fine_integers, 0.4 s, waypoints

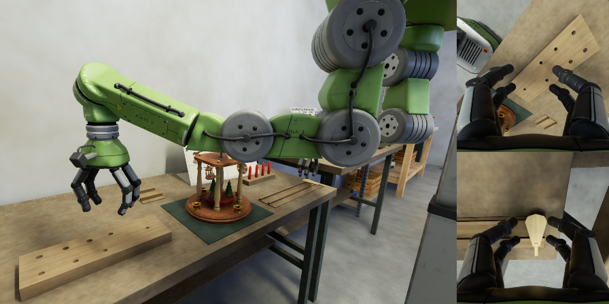R 445 -425 812, 0 1 -100, -2 -100 -1, 47, tips 18 -32 147, 18 32 147, -18 31 147, -18 -32 146. L 431 504 921, 0 -1 -100, 74 67 0, 63, tips 19 39 146, 18 -39 147, -18 -39 147, -18 38 146. Base. Camera -90 635 1160, 71 -67 -22, -68 -74 5
44478,-42455,81152,-31268,268,-44,4721,1847,-3153,14686,1842,3168,14653,-1842,3140,14661,-1842,-3168,14635,43085,50382,92079,12663,28745,-83,6252,1870,3911,14619,1842,-3941,14692,-1842,-3880,14689,-1842,3843,14613,0,0,0

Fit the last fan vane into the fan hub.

44190,-43049,80467,-31324,280,13,4685,1847,-3162,14683,1842,3177,14647,-1842,3149,14655,-1842,-3177,14629,43077,50398,92079,12663,28747,-80,6238,1870,3947,14621,1842,-3933,14699,-1842,-3872,14696,-1842,3874,14616,-3,0,-2
